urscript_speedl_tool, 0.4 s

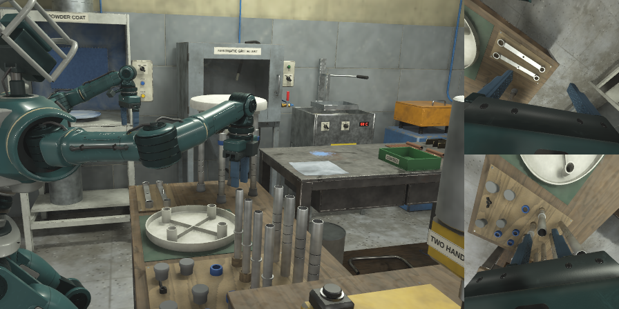R 29 351 1084, 0 100 0, 50 0 87, 41. L -412 314 1681, 0 100 0, -59 0 81, 110. Base. Camera 607, 1 25 97, 100 -2 0

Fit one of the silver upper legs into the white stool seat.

speedl(in_tool([-0.003, 0.003, 0.120, 0.00, -0.02, 0.02]), a=5) # right
rq_move(161) # right
speedl(in_tool([0.000, 0.000, 0.000, 0.00, 0.00, 0.00]), a=5) # left
rq_move(0) # left
set_base([0.000, 0.000, 0.000])
